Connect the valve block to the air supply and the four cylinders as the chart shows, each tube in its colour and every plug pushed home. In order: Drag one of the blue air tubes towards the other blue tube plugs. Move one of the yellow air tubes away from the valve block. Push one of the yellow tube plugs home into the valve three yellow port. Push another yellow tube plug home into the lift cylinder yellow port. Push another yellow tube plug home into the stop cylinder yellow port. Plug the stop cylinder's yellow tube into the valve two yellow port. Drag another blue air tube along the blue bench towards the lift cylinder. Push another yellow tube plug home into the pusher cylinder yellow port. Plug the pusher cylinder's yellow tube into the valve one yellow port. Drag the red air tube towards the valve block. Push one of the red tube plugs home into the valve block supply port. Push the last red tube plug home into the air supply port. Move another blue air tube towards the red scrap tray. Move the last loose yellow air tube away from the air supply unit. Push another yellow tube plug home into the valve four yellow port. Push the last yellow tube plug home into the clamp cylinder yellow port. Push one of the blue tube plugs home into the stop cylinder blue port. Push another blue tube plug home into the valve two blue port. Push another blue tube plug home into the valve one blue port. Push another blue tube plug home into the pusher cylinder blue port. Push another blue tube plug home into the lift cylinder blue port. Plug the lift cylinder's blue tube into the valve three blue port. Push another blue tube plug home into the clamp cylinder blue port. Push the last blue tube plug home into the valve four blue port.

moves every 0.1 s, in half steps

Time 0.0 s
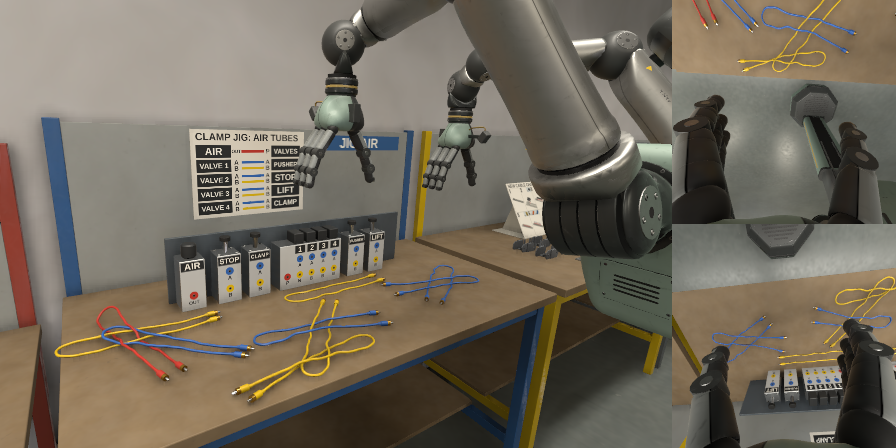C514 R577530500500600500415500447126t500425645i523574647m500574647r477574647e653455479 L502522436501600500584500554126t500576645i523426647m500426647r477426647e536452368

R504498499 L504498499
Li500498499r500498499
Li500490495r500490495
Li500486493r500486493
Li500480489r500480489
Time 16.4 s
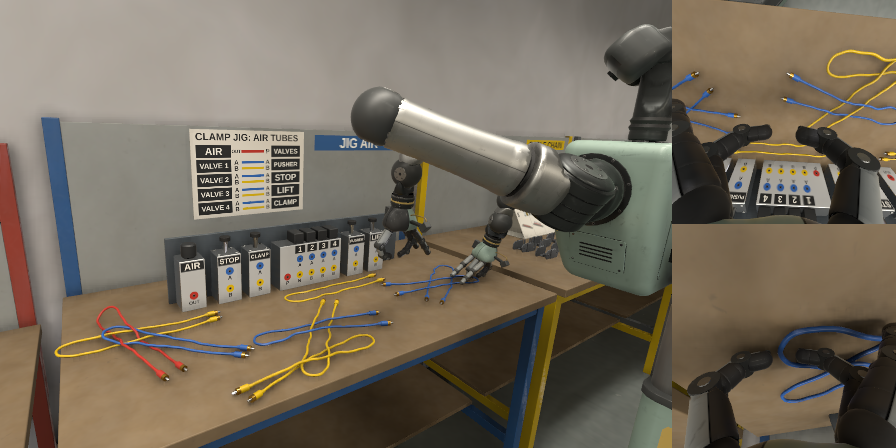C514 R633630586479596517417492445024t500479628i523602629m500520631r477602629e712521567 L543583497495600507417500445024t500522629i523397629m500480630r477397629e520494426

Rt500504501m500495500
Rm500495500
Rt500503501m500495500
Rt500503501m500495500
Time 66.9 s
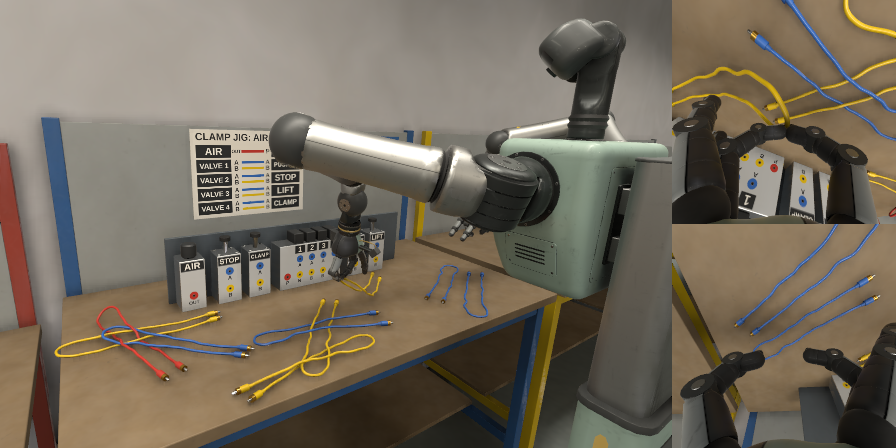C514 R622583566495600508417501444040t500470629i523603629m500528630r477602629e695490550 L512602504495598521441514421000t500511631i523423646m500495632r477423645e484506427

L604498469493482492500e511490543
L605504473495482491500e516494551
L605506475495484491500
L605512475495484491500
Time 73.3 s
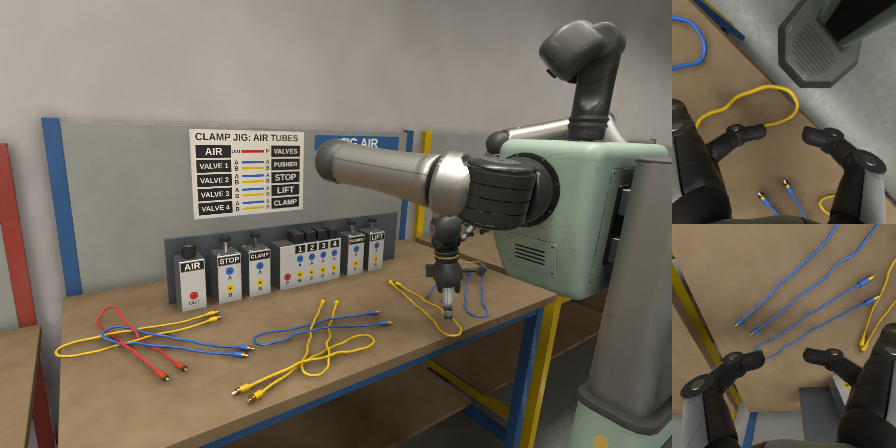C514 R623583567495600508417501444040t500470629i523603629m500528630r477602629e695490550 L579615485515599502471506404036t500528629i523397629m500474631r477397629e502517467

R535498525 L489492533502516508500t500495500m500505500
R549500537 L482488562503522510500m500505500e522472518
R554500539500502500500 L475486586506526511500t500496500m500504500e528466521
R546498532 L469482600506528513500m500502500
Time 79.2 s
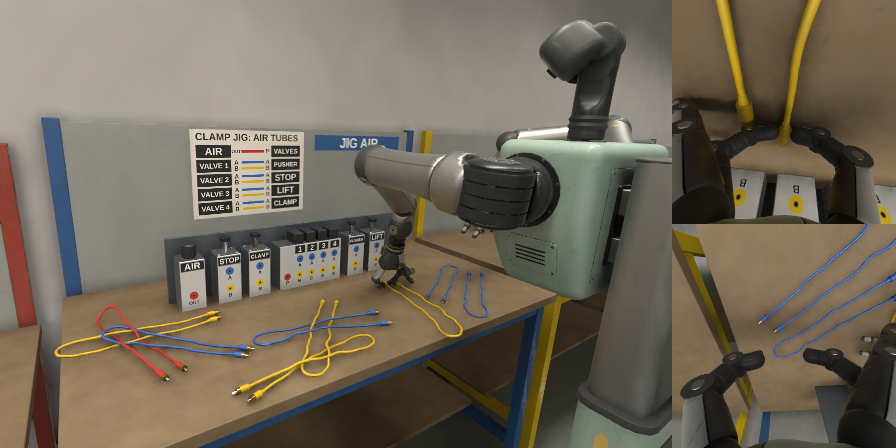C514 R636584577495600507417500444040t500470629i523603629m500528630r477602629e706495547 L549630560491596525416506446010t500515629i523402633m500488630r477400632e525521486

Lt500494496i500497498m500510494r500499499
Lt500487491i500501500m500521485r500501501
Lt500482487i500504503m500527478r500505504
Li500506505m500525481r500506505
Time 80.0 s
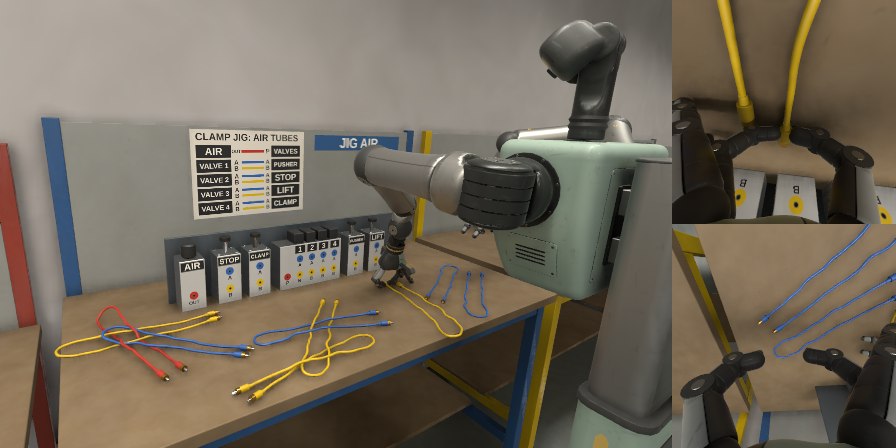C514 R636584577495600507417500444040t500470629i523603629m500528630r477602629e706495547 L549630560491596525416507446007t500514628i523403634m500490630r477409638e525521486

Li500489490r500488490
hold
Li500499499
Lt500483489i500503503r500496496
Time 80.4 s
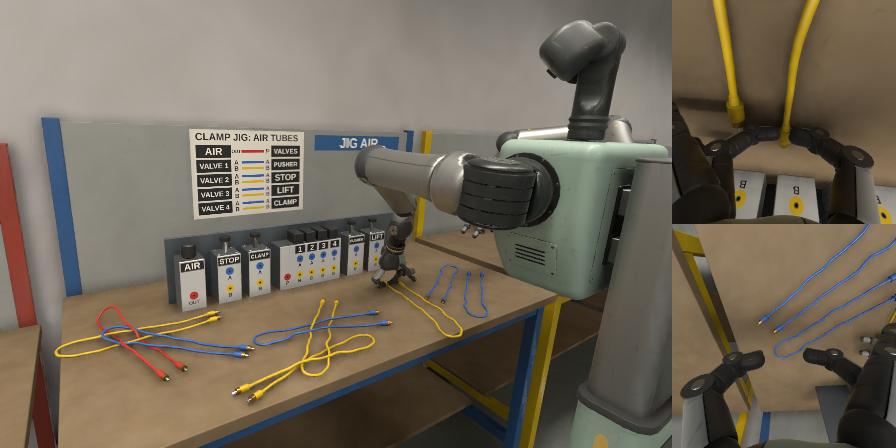C514 R636584577495600507417500444040t500470629i523603629m500528630r477602629e706495547 L549631560490596525416506446006t500514627i523393625m500489630r477399631e525521486

Li500504504
hold
hold
hold
Rt500504500m500497500 L502482493500502500500
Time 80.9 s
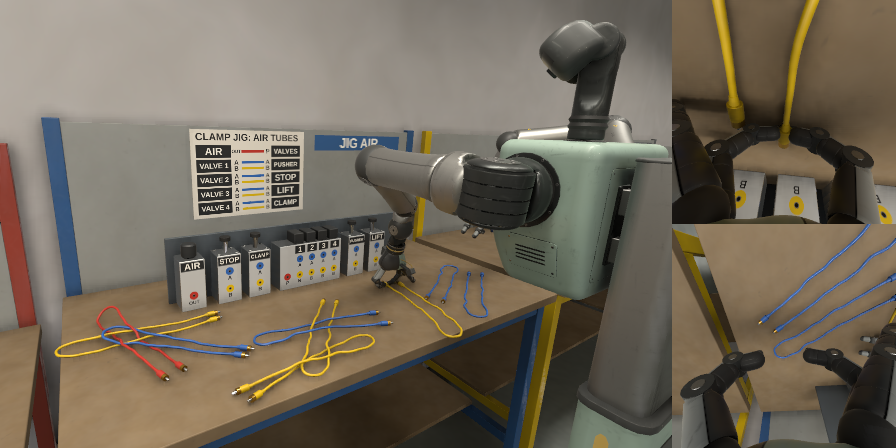C514 R636584577495600507417500444040t500470629i523603629m500528630r477602629e706495547 L549631560490596525416505446006t500514627i523397628m500489630r477398630e525521486

Rt500505500m500495500 L500460487
L491440465503504497500
R496498495t500504500m500495500 L485434438503508495500e436444451
R478502490503500501500m500496500 L479430421503508495500e430438438
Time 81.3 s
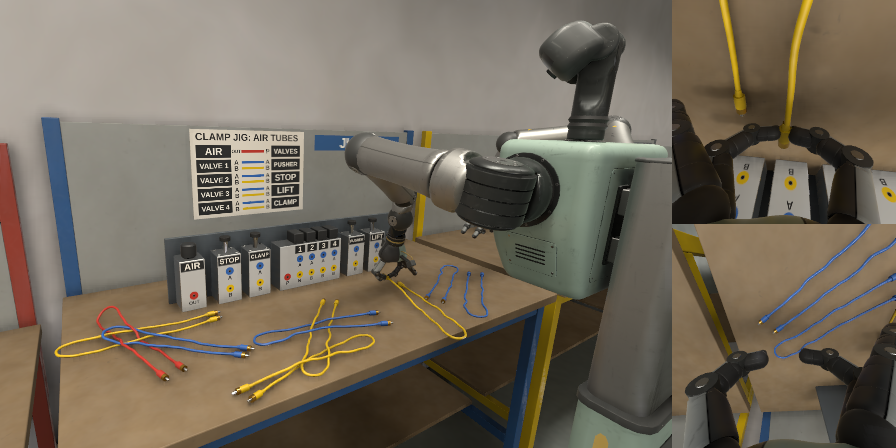C514 R636584577495600507417500444032t500474629i523603629m500523630r477602629e706495547 L548622555492596526414507449006t500514628i523397629m500489630r477398630e517512480

R456508487503502503500t500502500 L477438415502508493500e433450433
R432518484503502503500t500503500 L477442413502508493500e432458423
R412524480505502503500t500502498i500499501m500494498r500499501 L477442413504508492500e436462415
R400526477506500505500t500500499i500499500m500500501r500501500 L477442413505508490500e436466405
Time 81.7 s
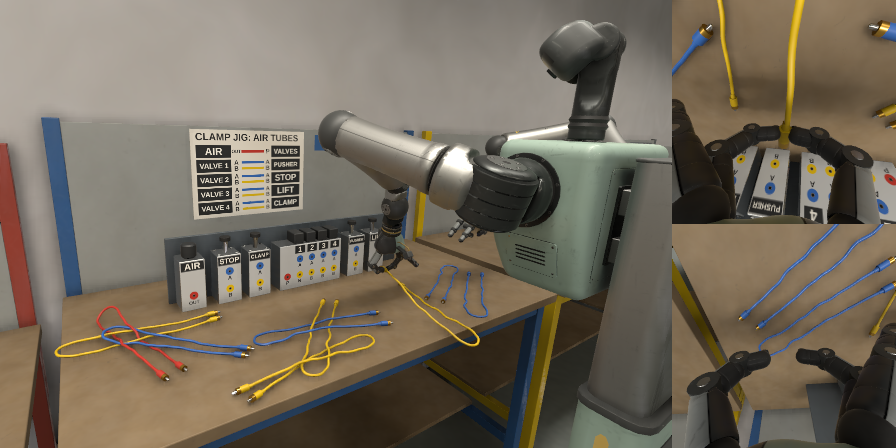C514 R622587574493599510416500446025t500477629i523603629m500520630r477602629e694493551 L543607535499596529412513455006t500514628i523397629m500489630r477398630e502501463

R398526476504500505500t500500499m500498499 L476440411504510486500
R398526476504502507500t500501501i500501499m500502501e406498521 L479440412504510486500
R400526477506502506500i500504496e404502516 L480444418506508486500
R400526475504500507500i500504496e401508512 L483450426504506486500
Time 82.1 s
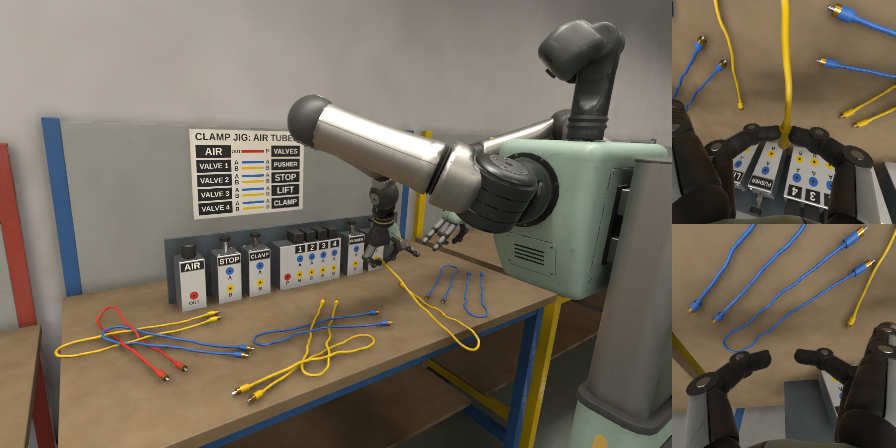C514 R599594570490599514416499446023t500478629i523600632m500519630r477603629e674492556 L538594516511594534411524462006t500514628i523397629m500489630r477398630e489497437

R400526475504500507500 L485460438502506487500
R401526479504502507500i500504496 L491472457503506491500
R401528479504502507500i500504496 L493480471502504493500
R401528479504502507500i500504496 L497488484501502496500
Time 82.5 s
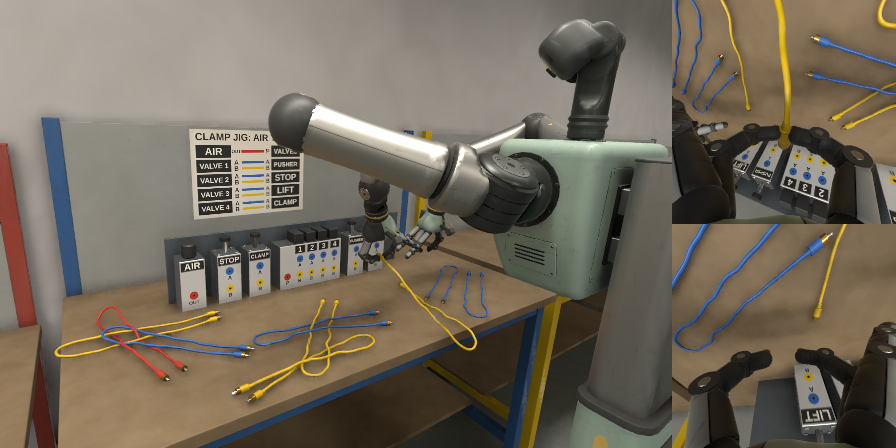C514 R580599565487598516415497447023t500478629i523599632m500519630r477603629e653496557 L536588507518592536411531466006t500514628i523397629m500489630r477398630e484498420

R408530481504500505500e410524487 L501496496499502498500
R423536482504500505500e422524485
R443540486504500505500
R472536492
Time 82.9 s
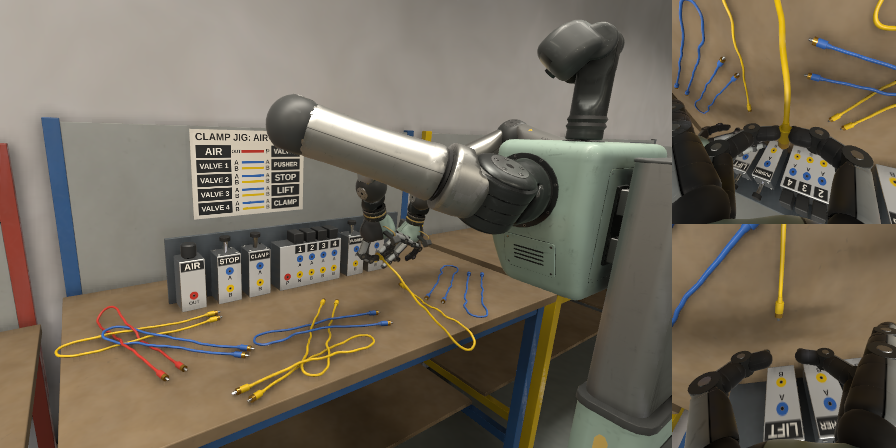C514 R559608562484597519415496448023t500478629i523599632m500519630r477603629e636502554 L535587506520591535411532467006t500514628i523397629m500489630r477398630e484498419

R494532495501500504500
R504518499
hold
hold
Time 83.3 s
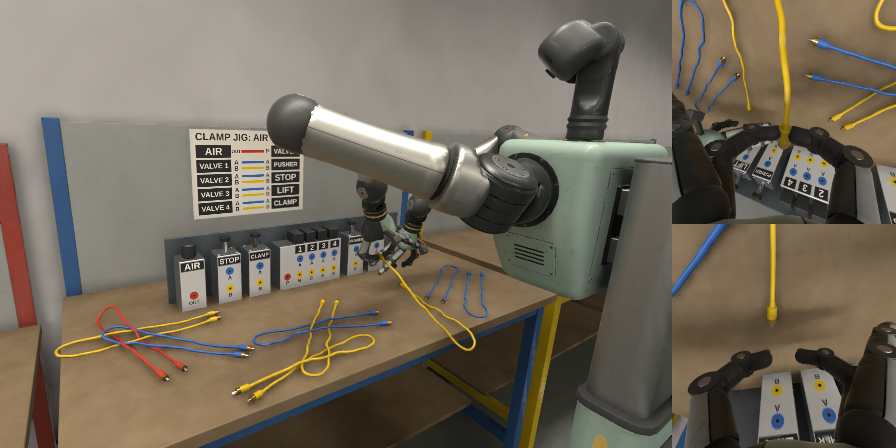C514 R558612561482596519415495448023t500478629i523599632m500519630r477603629e635505554 L535587506520591535411532467006t500514628i523397629m500489630r477398630e484498419

hold
hold
hold
R504500501 L504498499
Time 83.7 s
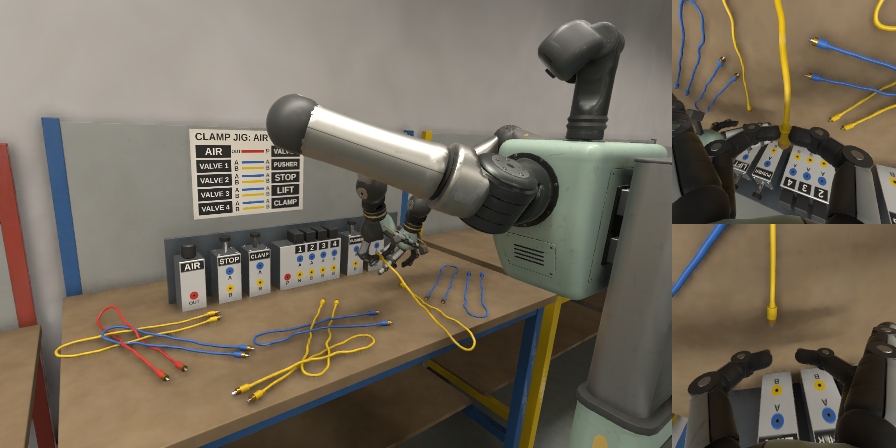C514 R558612561482596519415495448023t500478629i523599632m500519630r477603629e635505554 L535587506520591535411532467006t500514628i523397629m500489630r477398630e484498419

R507500502 L506496500
hold
hold
hold
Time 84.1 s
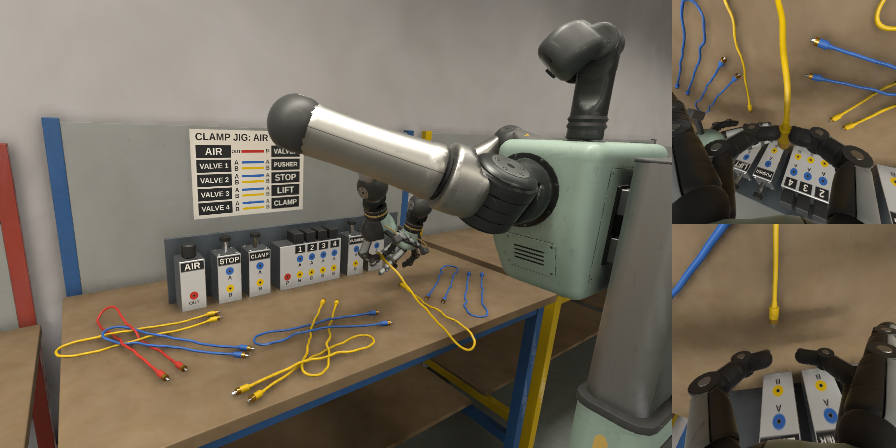C514 R559612561482596519415495448023t500478629i523599632m500519630r477603629e635505554 L536587506520591535411532467006t500514628i523397629m500489630r477398630e484498419

R507510496500506500500
R514524491500514500500
R519538488500518500500
R519542488500518500500
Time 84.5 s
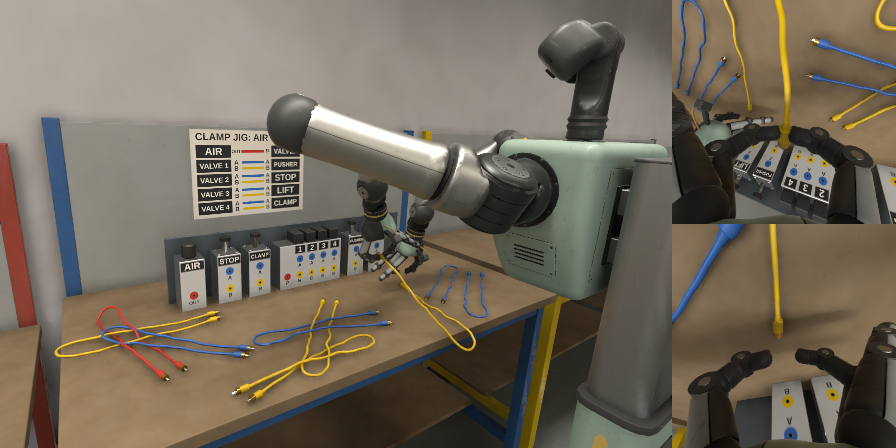C514 R561619560484596521410495457023t500478629i523599632m500519630r477603629e635508555 L536587506520591535411532467006t500514628i523397629m500489630r477398629e484498419

R516544491500514500500
R510542493500510500500e489526499
R507536496500506500500e484522497
R503528497
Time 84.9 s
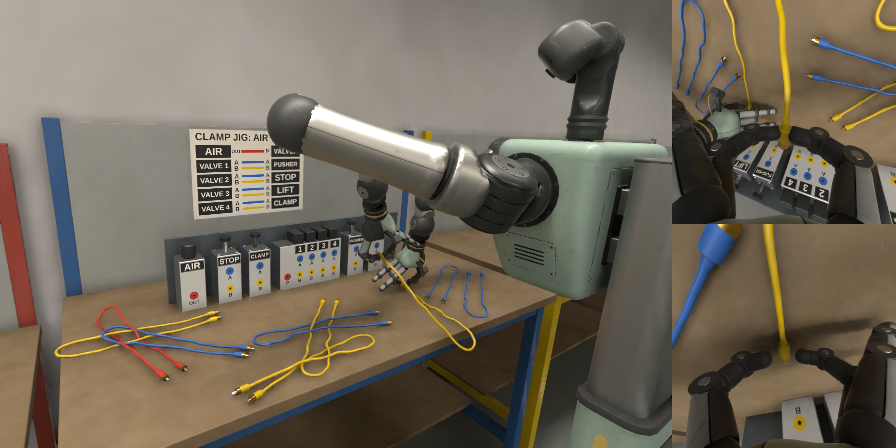C514 R563627559486597522407495463023t500478629i523599632m500519630r477603629e632514555 L536587506520591535411532467006t500514628i523397629m500489630r477398629e484498419

R504522499
R502514499
R502506499i500505495
Ri500506495
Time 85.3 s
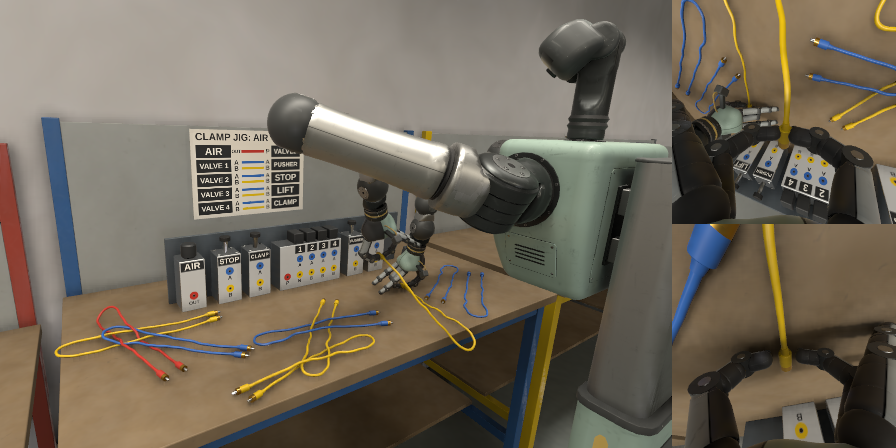C514 R563630559486596522407495463023t500479628i523600632m500519630r477603629e632516555 L536587506520591535411532467006t500514628i523397629m500489630r477398629e484498419

hold
Rt500499501i500506495
Rt500501501i500501499m500498500
R503504497t500504501m500495500
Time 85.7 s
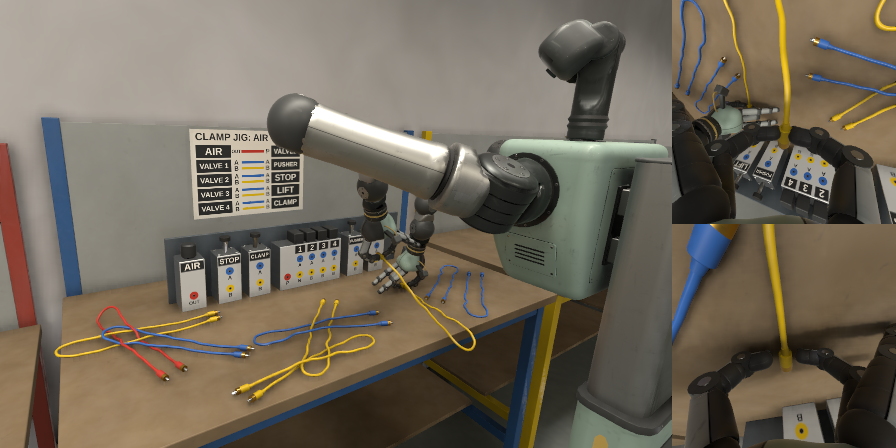C514 R563630559486597522407495463022t500479628i523604628m500519630r477603629e632516555 L536587506520591535411532467006t500514628i523397629m500489630r477398629e484498420

hold
R503504495499500503500m500495500
R501504496t500503501m500495500
Rm500495500
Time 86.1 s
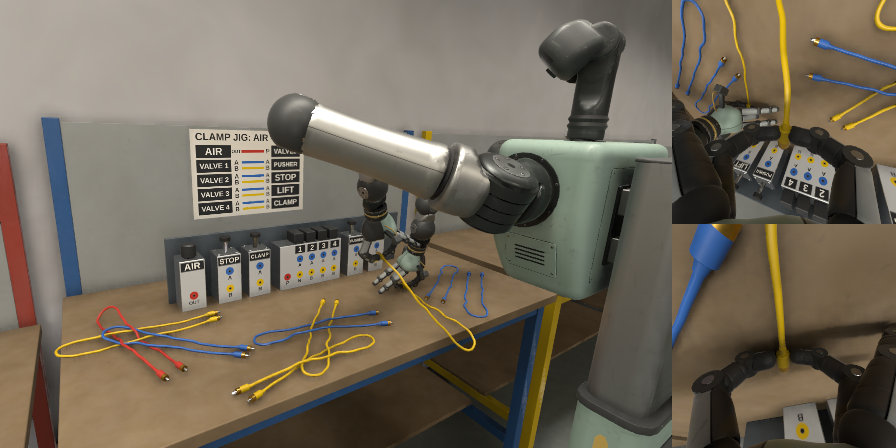C514 R564630559486596522407495463012t500483628i523603629m500513631r477603629e632516555 L536587506520591535411532467006t500514628i523397629m500489630r477397629e484498420

Rt500502501m500495500
Rt500498501m500499500
Rt500505497i500497503m500489493r500497502
Rt500513492i500494505m500479484r500494505
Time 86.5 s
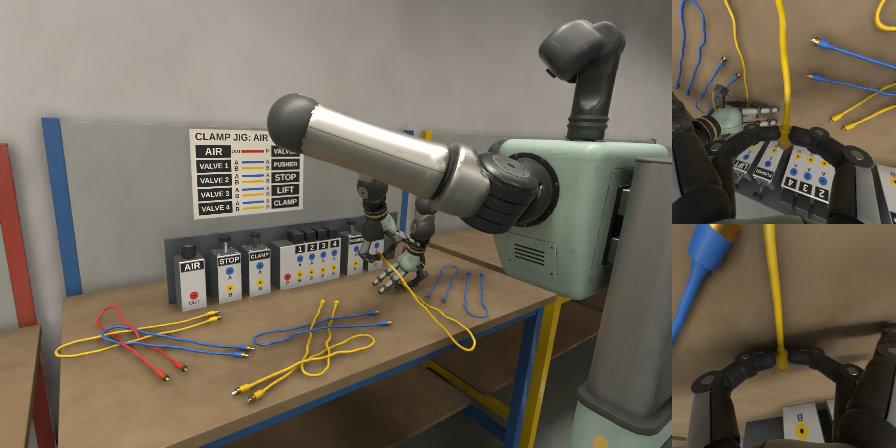C514 R563630559486596522407495463010t500483628i523603629m500511630r477602629e632516555 L536587506520591535411532467006t500514628i523397629m500489630r477397629e484498420

Rt500518489i500494505m500473478r500494505
Ri500494505m500475481r500494505
Rt500518490i500494505m500474481r500494505
Ri500494505r500493505
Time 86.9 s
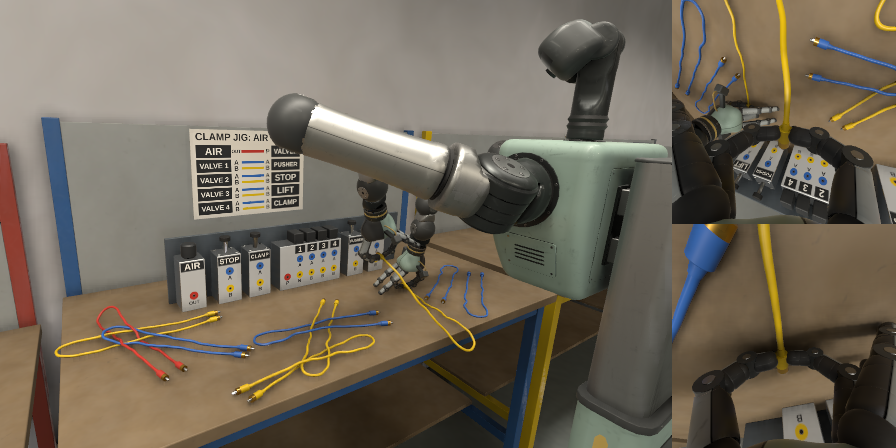C514 R563630559485596522407494463007t500485627i523600632m500509629r477594636e632516555 L536587506520591535411532467006t500514628i523397629m500489630r477397629e484498419

Ri500494505r500493505
Ri500504496r500508494
Ri500508493r500512490
Ri500510491
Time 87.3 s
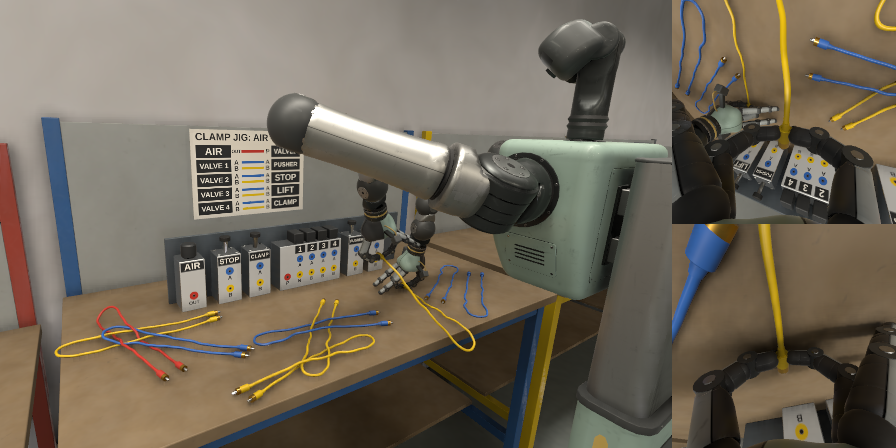C514 R563630559485596522407494463006t500485627i523602630m500509629r477599633e633516555 L536587506520591535411532467006t500514628i523397629m500489630r477397629e484498419

Rt500517489i500507493m500473479
Ri500503497r500506494
Ri500498502
Ri500497504
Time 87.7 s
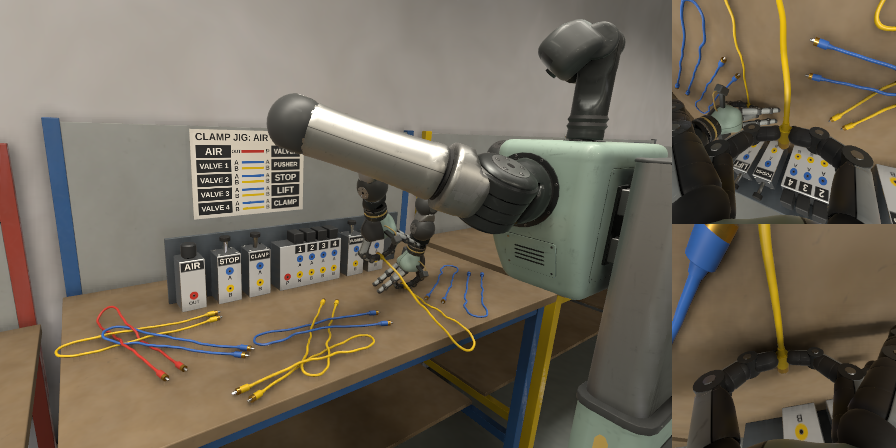C514 R563630559485597522407494463006t500485627i523606626m500509629r477600631e632516555 L536587506520591535411532467006t500514628i523397629m500489630r477397629e484498419

hold
hold
hold
L492508513500498500500
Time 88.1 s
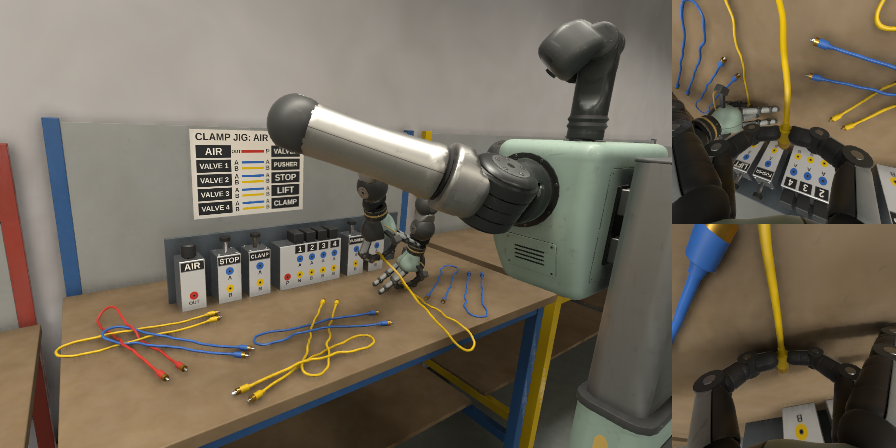C514 R563630559486596522407494463006t500485627i523602629m500509629r477600631e632516555 L536587506520591535411532467006t500514628i523397629m500489630r477397629e484498419

L480518529500496500500
L469528548498494501500
L460536559498492501500e505512549
L452540568500492500500e509514554
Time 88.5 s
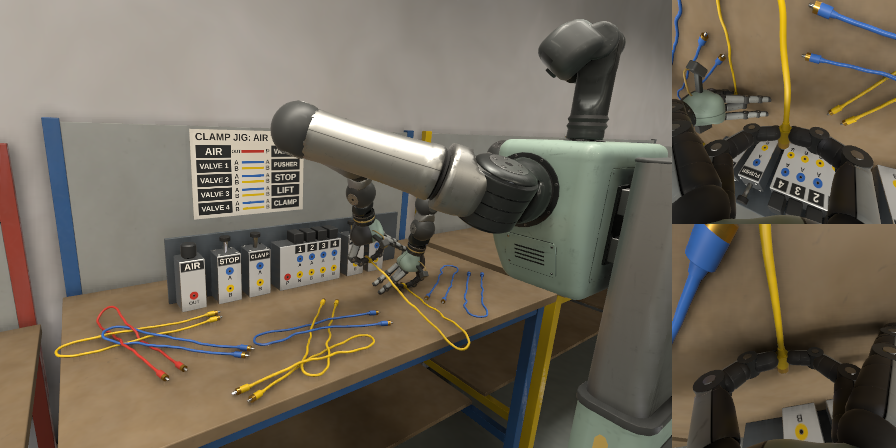C514 R563630559486597522407495463006t500485627i523602629m500509629r477600631e632516555 L527594517518592535413532462006t500514628i523397629m500489630r477397629e485501427

L451540570500492500500
L450542568500492500500
L452542568500492500500
L450542568500492500500
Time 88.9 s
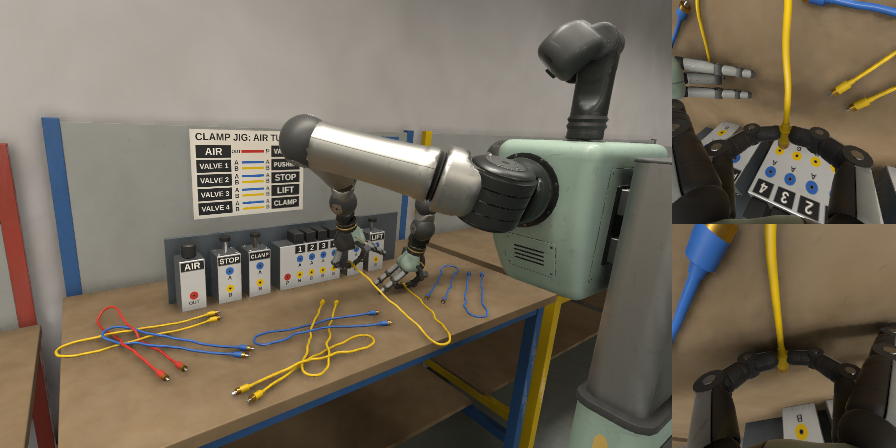C514 R563630559486597522407495463006t500485627i523602629m500509629r477600631e632516555 L516604533517592535416532457006t500514628i523397629m500489630r477397629e487506438

L451542570502492499500e519528561
L453544569502492499500
L457542564501494502500
L462540554501494502500
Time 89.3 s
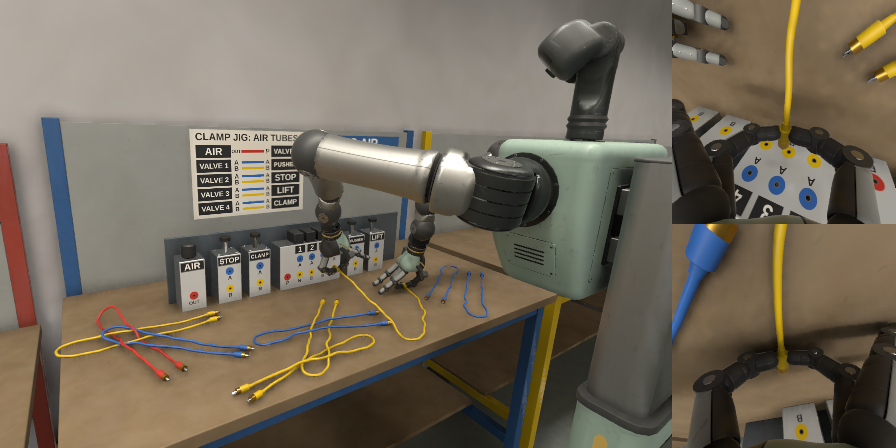C514 R563630559486597522407495463006t500485627i523602629m500509629r477600631e632516555 L506614548515592536418532452006t500514628i523397629m500489630r477397629e491513451

R504498499 L471534543
R504480499 L480528529
R503454503499496503500 L487520519500498500500
R504428520498488507500 L494510508
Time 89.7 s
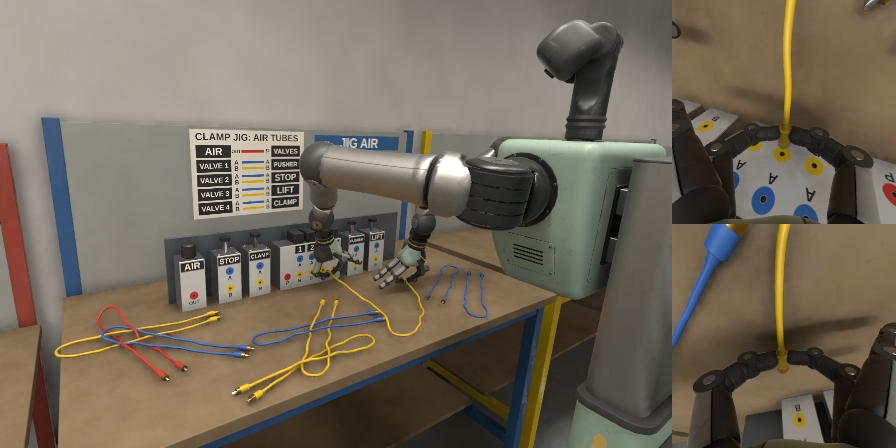C514 R563624559484596521408493461006t500485627i523602629m500509629r477600631e634514556 L501620554515592536419533451006t500514628i523397629m500489630r477397629e495518458

R506416534495482512500e563452514
R508420539493480517500e576460514
R508432539490480520500e582476514
R505454530489484518500
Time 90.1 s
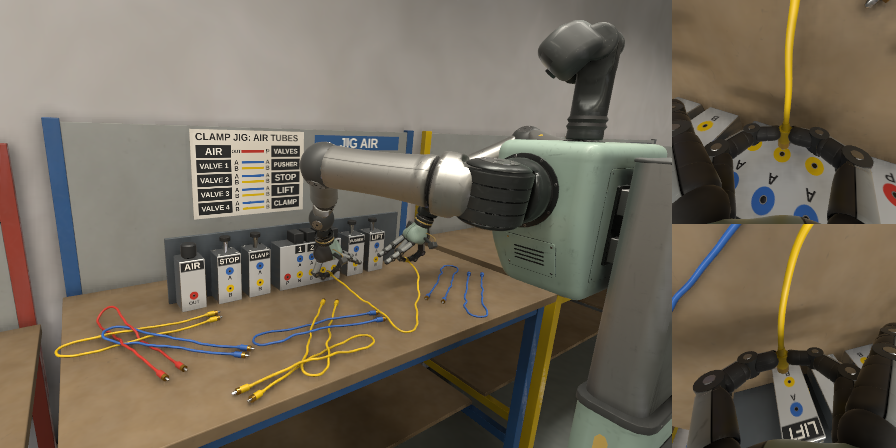C514 R564608568469594512417479449006t500485627i523602630m500509629r477600631e651505559 L501620554515592536419532451006t500514628i523397629m500489630r477397629e495519458

R502468520492490513500
R502484508496494508500
R500492500499498503500
hold
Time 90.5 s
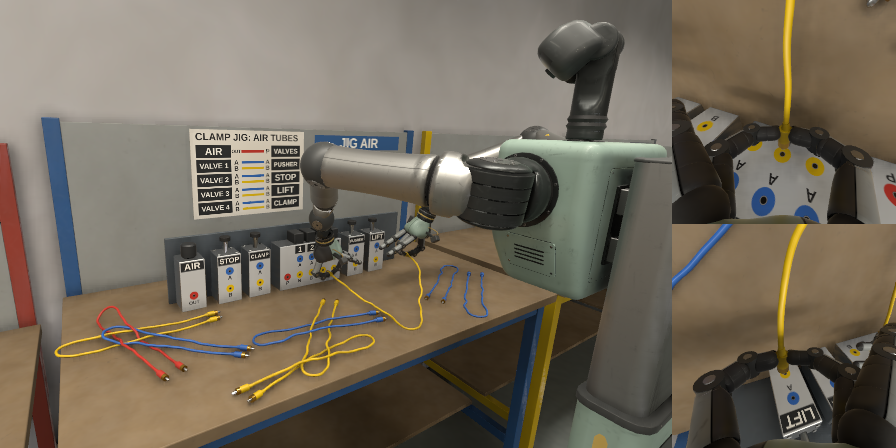C514 R564605569464593508420474446006t500485627i523602630m500509629r477600631e657505559 L501620554515592536419532451006t500514628i523397629m500489630r477397629e495519458

hold
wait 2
R501500497
hold
hold
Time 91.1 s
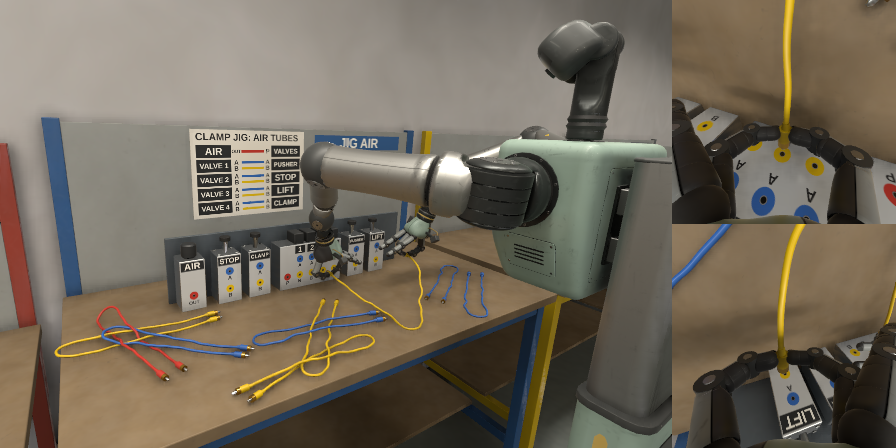C514 R564605569464593508420474447006t500485627i523602630m500509629r477600631e657505559 L501620554515592536419532451006t500514628i523397629m500489630r477397629e495519458

hold
L502502499487506492500
L502504499474512485500
L503500501482510489500
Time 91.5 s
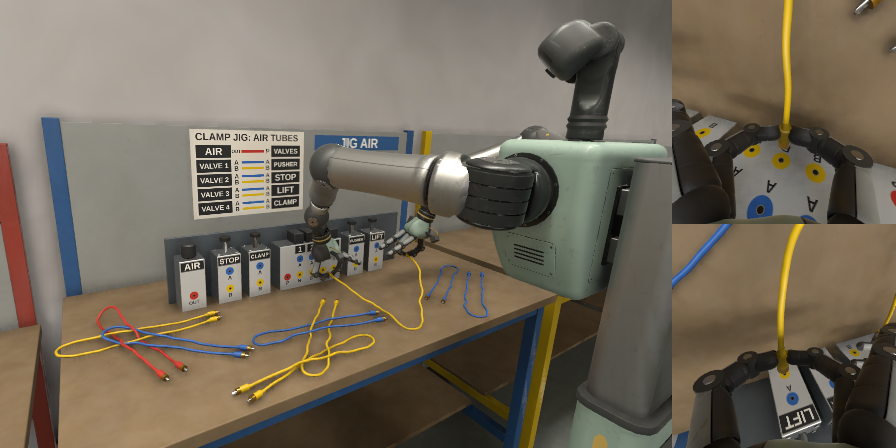C514 R564605569465593508420474447006t500485627i523602630m500509629r477600631e657505559 L501621554523594525419533452006t500514628i523397629m500490630r477397629e500520465

hold
hold
L501496496500500500500
hold
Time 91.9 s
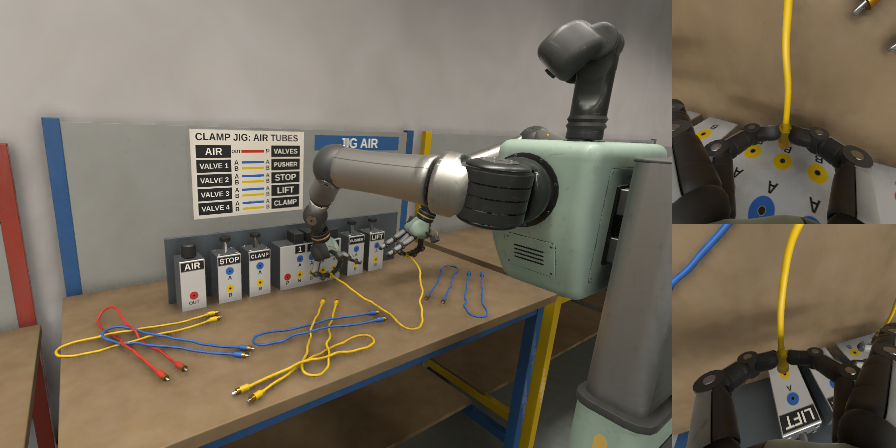C514 R564605569464593508420474446006t500485627i523602630m500509629r477600631e657505559 L501620554524594524419533452006t500514628i523397629m500489630r477397629e501520467

hold
L501500502498500501500
L498500507
L493500511
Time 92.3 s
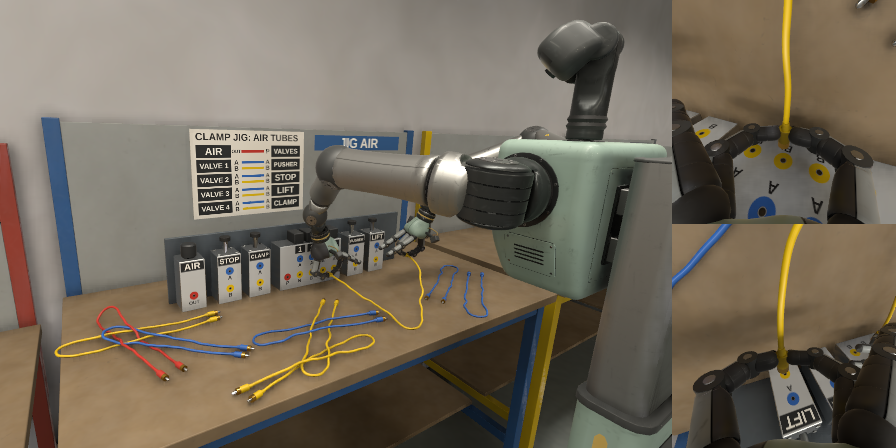C514 R564605569464593508420474447006t500485627i523602630m500509629r477600631e657505559 L501621555524594523419532452006t500514628i523397629m500489630r477397629e503521469

L490498514
L492498513
L493498511
L494498508
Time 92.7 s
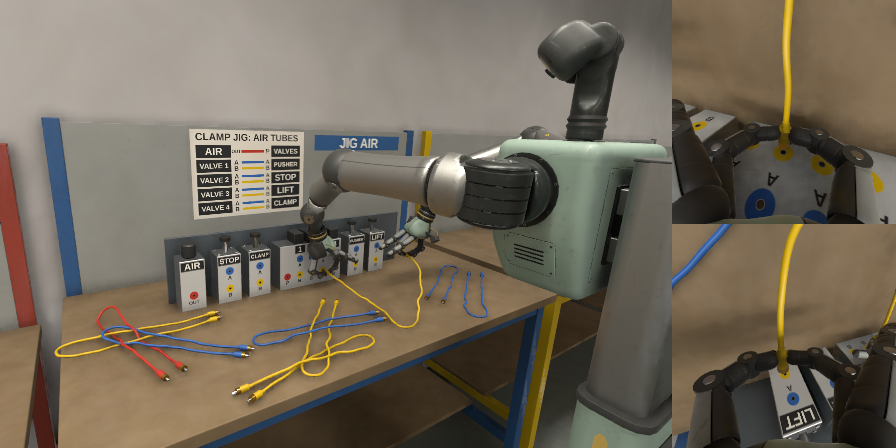C514 R564605569465593508420474447006t500485627i523602630m500509629r477600631e657505559 L499621559524594523419532452006t500514628i523397629m500489630r477397629e507523472

L495498506
hold
hold
hold
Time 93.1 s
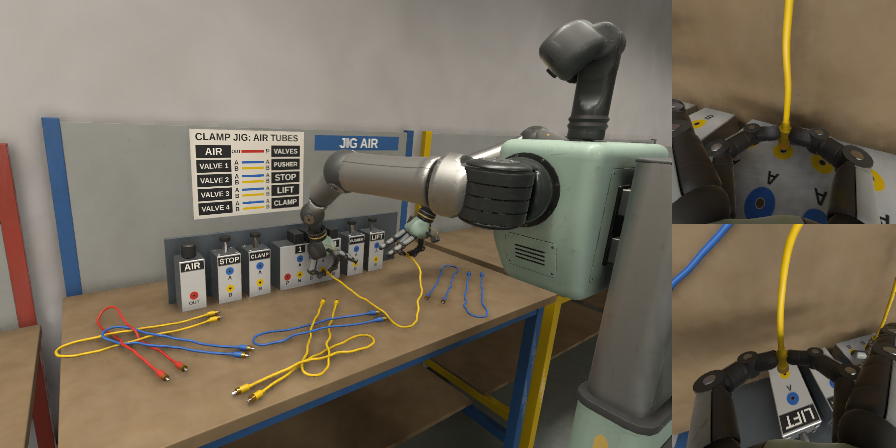C514 R564605569464593508420474446006t500485627i523602630m500509629r477600631e657505559 L499621559523594524419532452006t500514628i523397629m500490630r477397629e507523473

L498496501497500499500
hold
L495496504
L494494506497502497500
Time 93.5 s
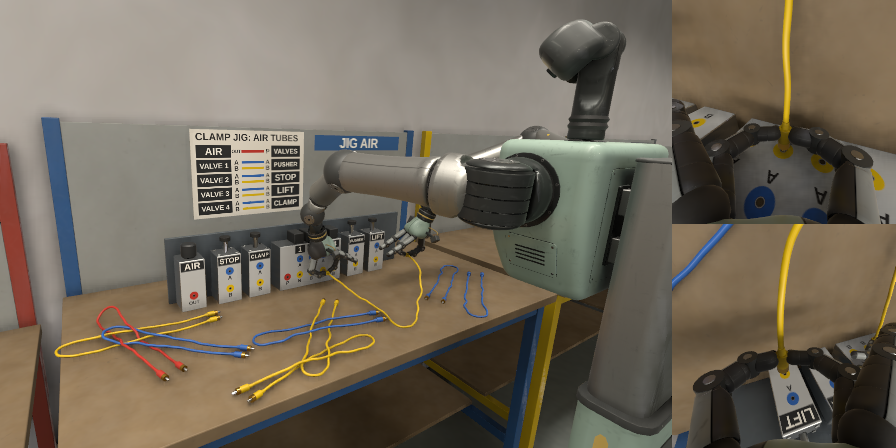C514 R564605569464593508420474446006t500485627i523602630m500509629r477600631e657505559 L498621559523594524419532451006t500513628i523397629m500490630r477397629e507523473

hold
L495494504494502495500
hold
hold
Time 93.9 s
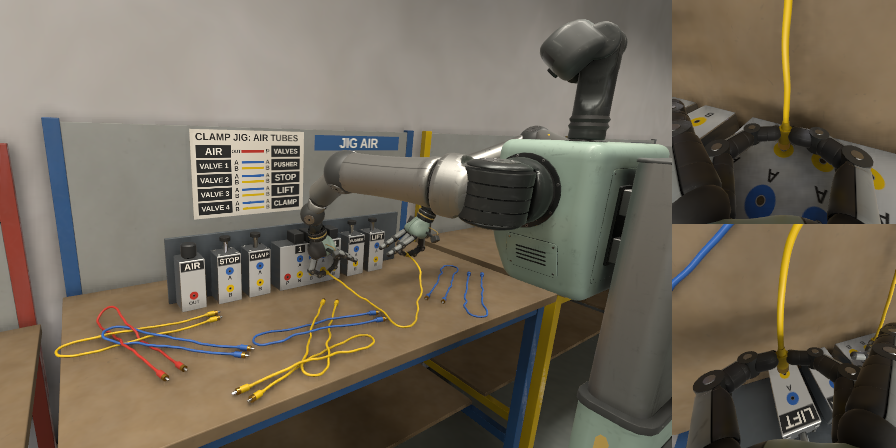C514 R564605569464593508420474446006t500485627i523602630m500509629r477600631e657505559 L498621559523594525419532451006t500514628i523397629m500490630r477397629e507524473

L494496500503500501500
L493494498510498505500
L494494500508500504500i500501501r500496496
L495492504
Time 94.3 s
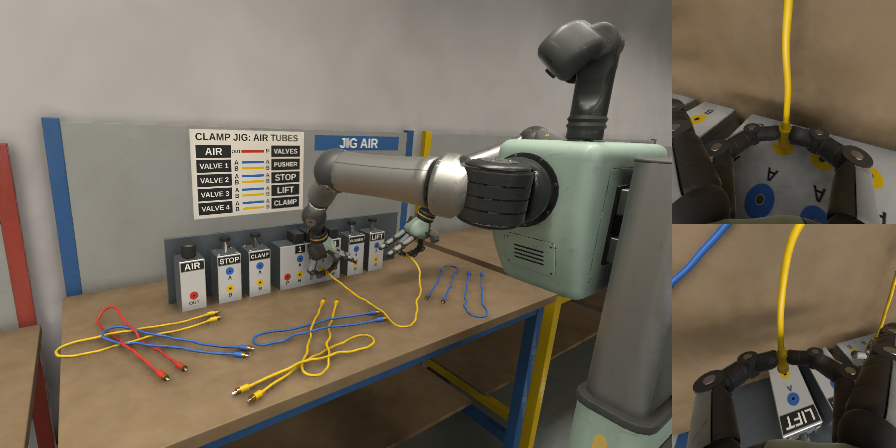C514 R564605569465593508420474447006t500485627i523602630m500509629r477600631e657505560 L498621560519593531418533453006t500514628i523397629m500490630r477395627e502523468

L492492509r500498498
L491494511r500501501
L490492514r500503502
L488492514
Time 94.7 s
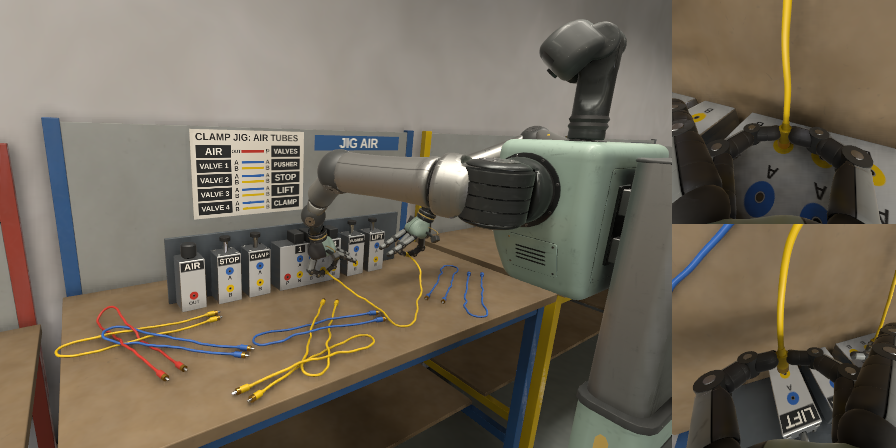C514 R564605569464593508420474447006t500485627i523602630m500509629r477600631e657505559 L497621560520593530418533453006t500514628i523398629m500490630r477395627e504523469

L489494512500498500500r500502501
hold
hold
L492492507t500487492m500522485r500501501
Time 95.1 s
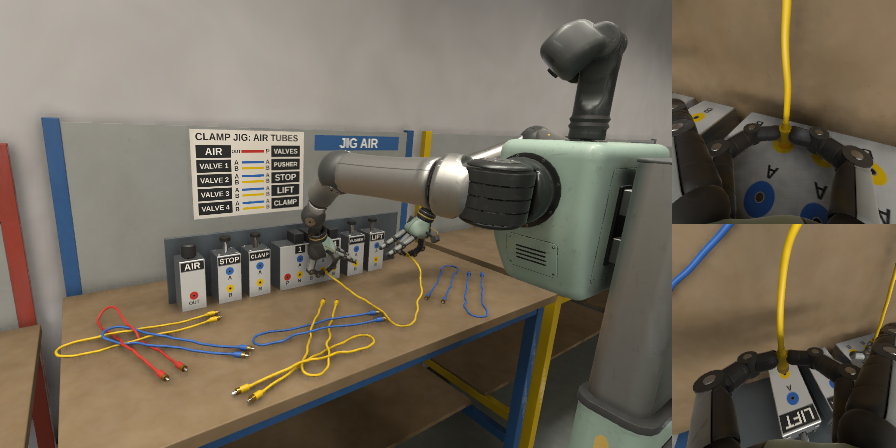C514 R564605569464593508420474446006t500485627i523602630m500509629r477600631e657505559 L497621561519593531418533454006t500514628i523398629m500490630r477397628e504524469

L493492504t500495498m500508496r500500501
L495492504t500501500m500501500r500499500
L496494501m500499500r500500499
Lt500501500r500504503
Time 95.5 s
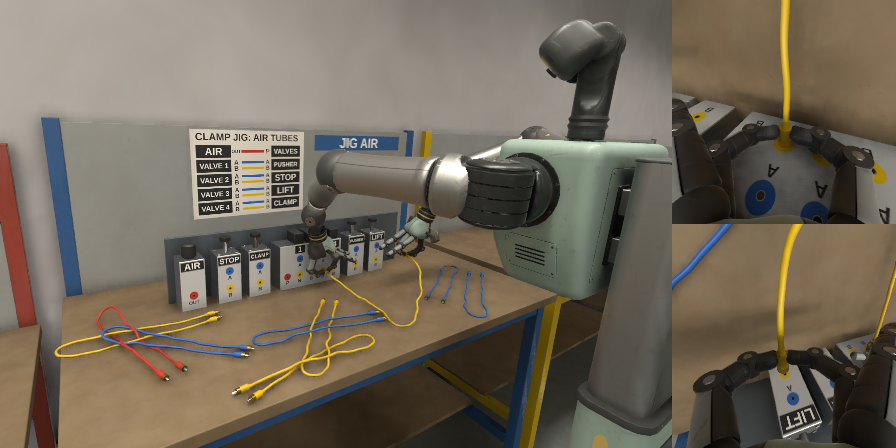C514 R564605569464593508420474447006t500485627i523602630m500509629r477600631e657505559 L497621561519593532418533454009t500515628i523398629m500488631r477395627e503523469

Lt500501499m500500499r500506505
L496496499t500503499m500498499r500502501
L495496497t500507500m500492499r500505504
L494484489t500509501m500492500r500499499
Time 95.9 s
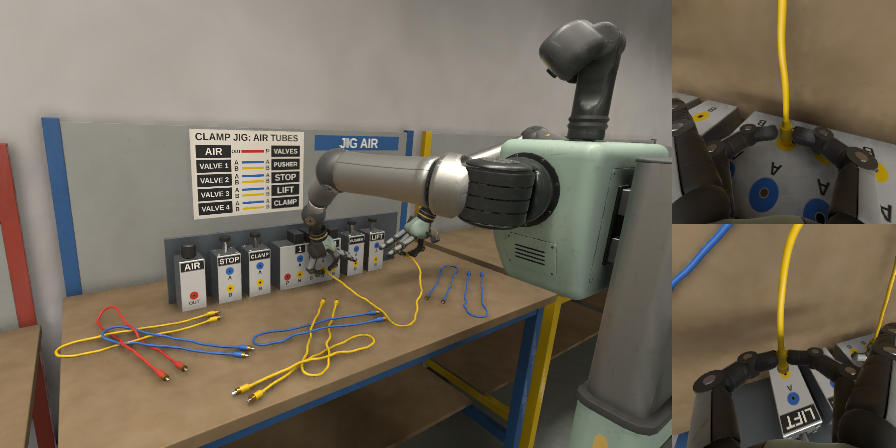C514 R564605569464593508420474447006t500485627i523602630m500509629r477600631e657505559 L498620561520593532418533454017t500519628i523398629m500484630r477399631e503523468

R498500501 L495468477496496499500t500505501r500504503
R487508511498498501500 L494452454494496502500t500502501r500496496e475454468
R474518523496496501500 L494444428493496504500t500499500r500497497e468442451
R460530538495494504500 L491446411492498507500r500494494
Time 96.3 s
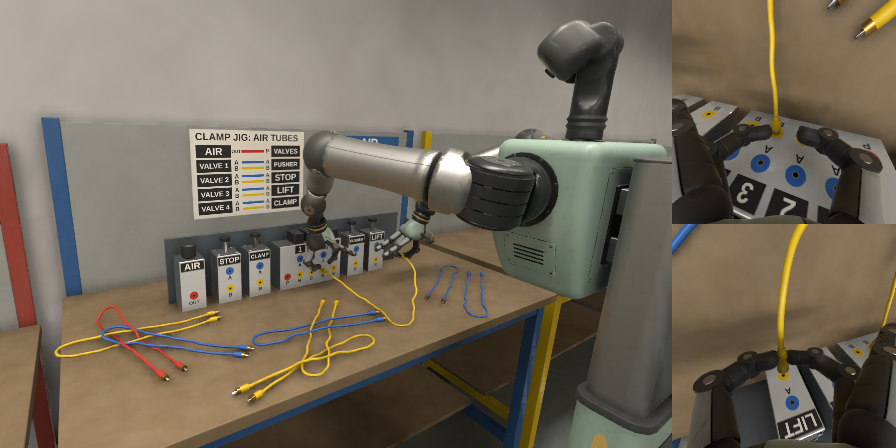C514 R560608574464593505421472445006t500485627i523602630m500509629r477600631e654507560 L496610549516594529418529451024t500522629i523398629m500480630r477403634e496513460

R449538550494494506500 L488456403492498507500
R452544549495496504500 L486462402491498505500
R463542543497496503500 L485462400489498506500
R476532531 L487464399490498507500r500495496e476480430
